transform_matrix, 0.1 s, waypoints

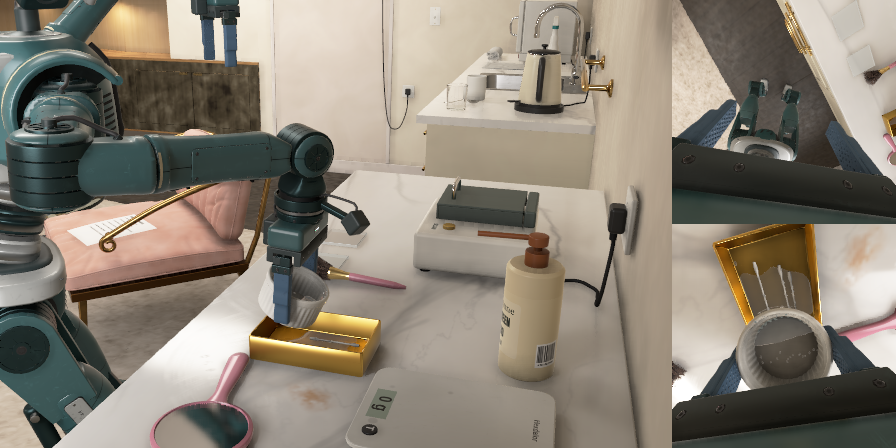R 276 -512 984, -5 5 -100, -70 -71 0, 89. L 352 -16 1255, 0 0 -100, 0 -100 0, 110. Camera -92 -1333 1410, 44 84 -33, 89 -46 0
right matrix: 0.708 -0.704 -0.047 0.276 -0.702 -0.710 0.050 -0.512 -0.069 -0.002 -0.998 0.984; gripper: 0.089
left matrix: 1.000 0.001 0.000 0.352 0.001 -1.000 0.000 -0.016 0.000 0.000 -1.000 1.255; gripper: 0.110

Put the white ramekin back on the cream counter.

right matrix: 0.699 -0.704 0.123 0.279 -0.696 -0.710 -0.109 -0.516 0.164 -0.009 -0.986 0.986; gripper: 0.079
left matrix: 1.000 0.001 0.000 0.352 0.001 -1.000 -0.001 -0.016 0.000 0.001 -1.000 1.255
